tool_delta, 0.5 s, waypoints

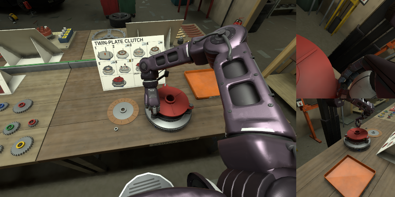R 29 475 307, 0 100 0, 15 0 -99, 8, tips 12 29 104, 20 48 105, 5 51 104, -9 36 47, -18 35 43. Base. Head -13 52. Camera 1448, 0 79 62, 100 0 0

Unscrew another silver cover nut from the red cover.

R499500501500500500511t500493500i500508500m500507500r500500500l500499501 B500500499
